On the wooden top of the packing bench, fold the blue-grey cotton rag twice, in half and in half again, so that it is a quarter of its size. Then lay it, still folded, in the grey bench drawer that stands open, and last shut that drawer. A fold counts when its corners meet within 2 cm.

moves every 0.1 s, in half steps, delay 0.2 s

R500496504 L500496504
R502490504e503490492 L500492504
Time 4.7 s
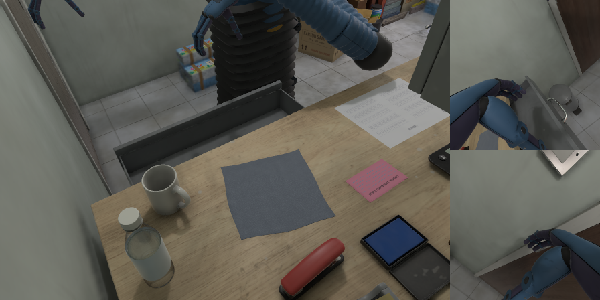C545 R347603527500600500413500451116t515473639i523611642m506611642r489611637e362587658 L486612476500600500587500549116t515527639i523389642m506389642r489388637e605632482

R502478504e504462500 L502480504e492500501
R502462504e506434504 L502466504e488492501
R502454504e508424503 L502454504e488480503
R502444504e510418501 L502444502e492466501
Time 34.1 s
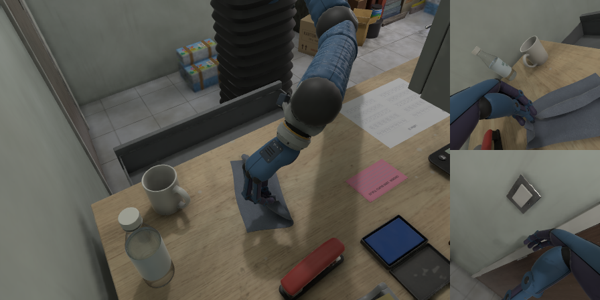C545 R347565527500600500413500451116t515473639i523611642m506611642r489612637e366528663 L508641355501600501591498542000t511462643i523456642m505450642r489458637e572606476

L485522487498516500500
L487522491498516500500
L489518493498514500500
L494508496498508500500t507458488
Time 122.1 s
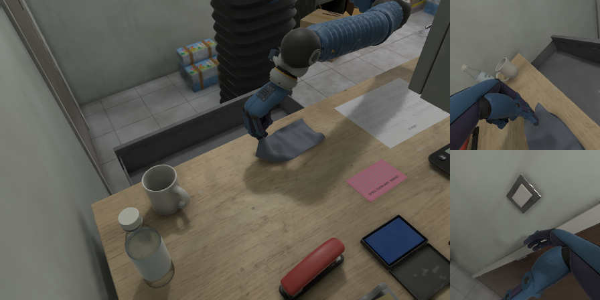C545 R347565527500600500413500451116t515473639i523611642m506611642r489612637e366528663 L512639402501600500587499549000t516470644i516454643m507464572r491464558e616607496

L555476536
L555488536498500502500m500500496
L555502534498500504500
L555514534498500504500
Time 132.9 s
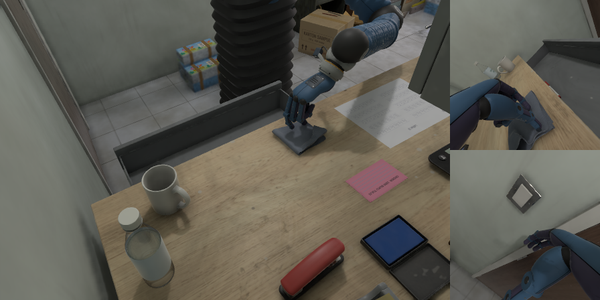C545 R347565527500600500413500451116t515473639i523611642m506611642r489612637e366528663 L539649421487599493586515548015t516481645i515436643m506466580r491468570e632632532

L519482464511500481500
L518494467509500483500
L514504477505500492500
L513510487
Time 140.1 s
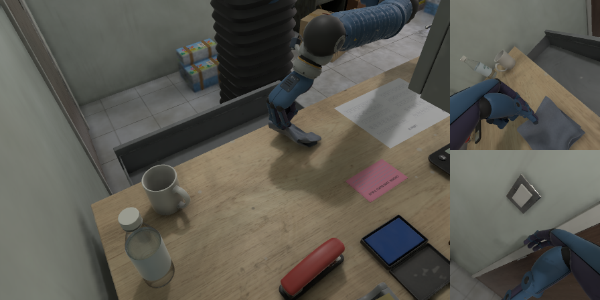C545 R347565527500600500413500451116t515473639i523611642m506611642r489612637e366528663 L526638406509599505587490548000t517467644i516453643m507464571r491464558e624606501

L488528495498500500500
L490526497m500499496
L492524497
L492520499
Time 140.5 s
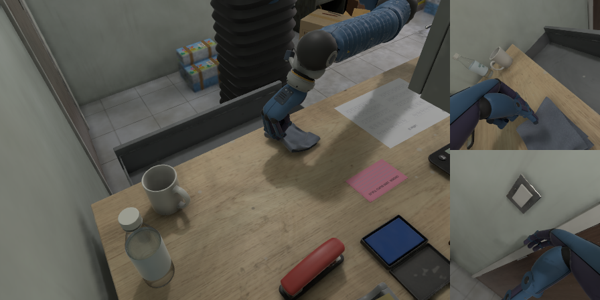C545 R347565527500600500413500451116t515473639i523611642m506611642r489612637e366528663 L523645404509599505587489548000t517467644i516453643m506464570r491464558e622606499

L494510500
L498500502
hold
hold
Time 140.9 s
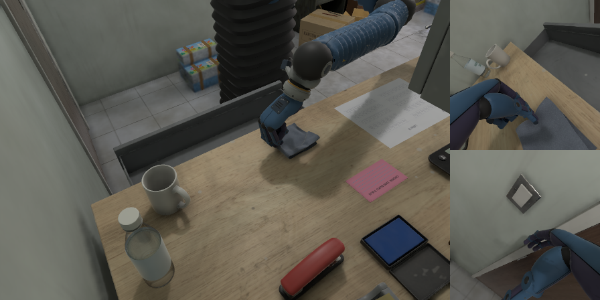C545 R347565527500600500413500451116t515473639i523611642m506611642r489611637e366528663 L521650403509599505587490548000t517467644i516453643m506463568r491464558e621607499

Lt499486499i502514494
Lt499494500i501506496m501501501r500501503
Lt498507501i499491499m500502505r500502506
Lt498517500i499481499m500502510r500504511
Lt498519500i499479500m500501505
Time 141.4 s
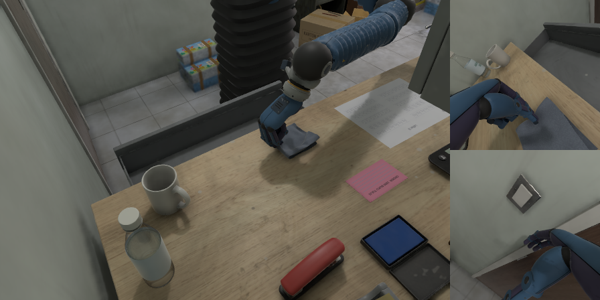C545 R347565527500600500413500451116t515473639i523611642m506611642r489612637e366528663 L521650403509599505587490548000t517467644i516452643m507464569r491465560e621607499

Lt498513499i500487500m500500503r500502506
Lt498505500i500496500m500500503
Lr500500501
Lt499501500
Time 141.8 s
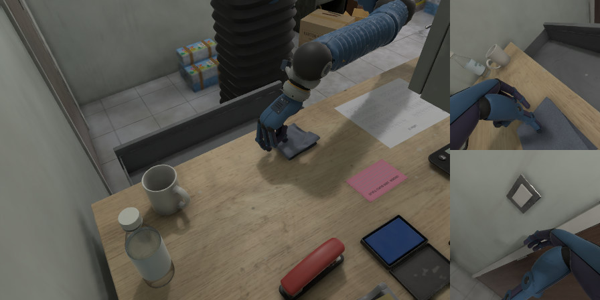C545 R347565527500600500413500451116t515473639i523611642m506611642r489611637e366528663 L521650403509599505587490548021t516484644i515432642m506467576r491469570e621607499

L502492504m501500503
hold
L502492504
L502490504
L504490506
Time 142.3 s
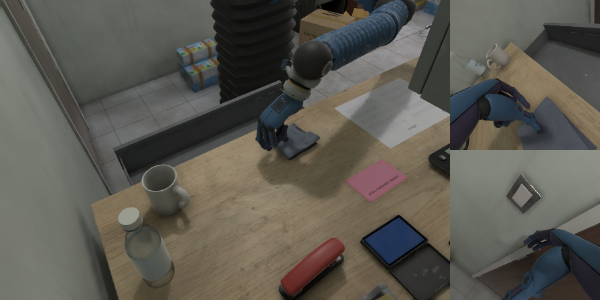C545 R347565527500600500413500451116t515473639i523611642m506611642r489612637e366528663 L522649403509599505587490548021t517485645i515432642m506467577r491469570e621607499

L504492506
L504496506
L504496504
L504496504
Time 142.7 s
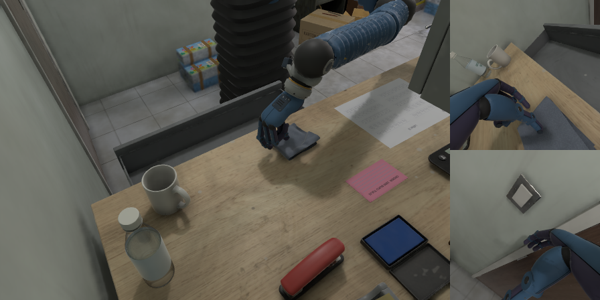C545 R347565527500600500413500451116t515473639i523611642m506611642r489612637e366528663 L522648403509599505587490548021t517485645i515432642m506467577r491469570e621607499

hold
hold
hold
L496502500
L492508499
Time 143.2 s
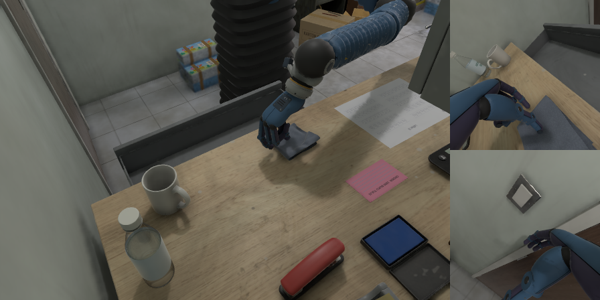C545 R347565527500600500413500451116t515473639i523611642m506611642r489611637e366528663 L523649404509599505587490548021t517485645i515432642m506467577r491469570e621608500

L492512499
L496510500
L500504504
hold
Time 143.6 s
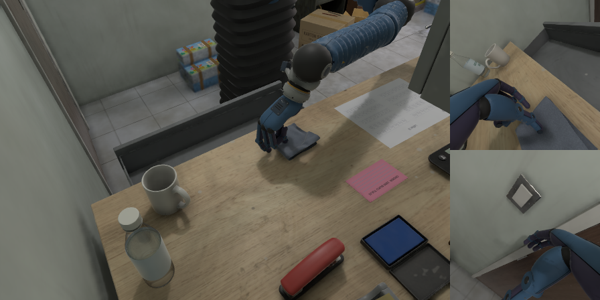C545 R347565527500600500413500451116t515473639i523611642m506611642r489611637e366528663 L521651403509599505587490548021t517485645i515432642m506467577r491469570e620608499

L502498504
hold
Lt498499500i500502500m500499504
L504496506t498495500i500505500
L509496507
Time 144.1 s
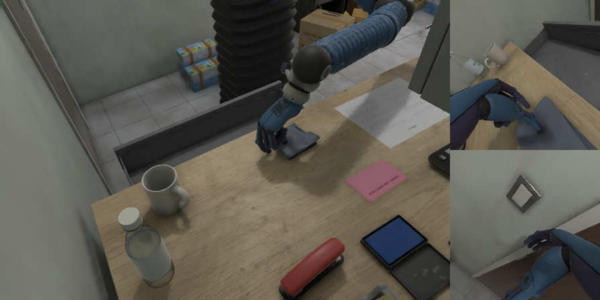C545 R347565527500600500413500451116t515473639i523611642m506611642r489612637e366528663 L521652403509599505587490548021t517485645i515432642m506467577r491469570e620608499

L511496507500500502500t498495500i500505500
L509496507t498495500i500504500
L507494508i500505500
L506494506498500500500t498496500i500505500
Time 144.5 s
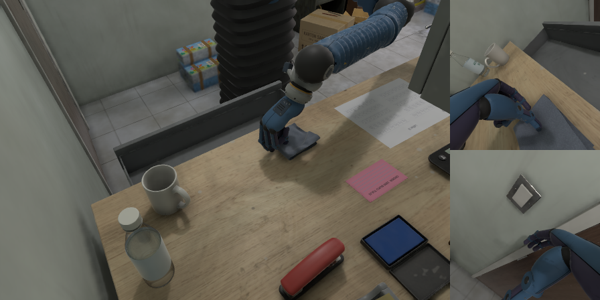C545 R347565527500600500413500451116t515473639i523611642m506611642r489611637e366528663 L523652404508600505587491548013t517480645i515437642m506466579r491469570e621609500

L506496506t498496500i500505500
L508496505i500505500
L508496505500500502500t498496500i500505500
L506496506i500505500
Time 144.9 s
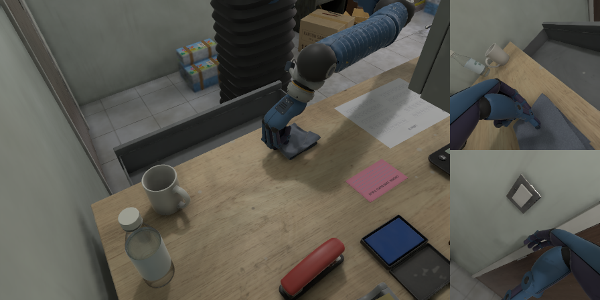C545 R347565527500600500413500451116t515473639i523611642m506611642r489612637e366528663 L524652404508600504587491548007t516476645i515443642m506465579r491469570e622610502

Li500506500
L502496504t499497499i500506499
Li500506499
Lt499496499i500506499
